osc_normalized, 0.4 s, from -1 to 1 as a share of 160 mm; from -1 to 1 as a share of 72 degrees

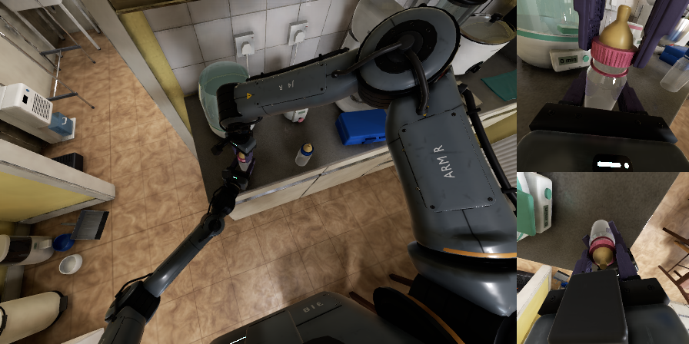R 527 -69 123, 0 0 -100, -86 -52 0, 46. L 539 -79 53, 75 -64 -13, -65 -76 0, 55. Base. Camera 214 -19 703, 36 -13 -92, -33 -94 0

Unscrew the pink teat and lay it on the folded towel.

[-0.004, -0.015, 0.178, -0.001, -0.001, -0.055, 0.23, 0.000, 0.001, -0.002, -0.003, -0.004, -0.001, -0.70, 0.000, 0.000, 0.000]
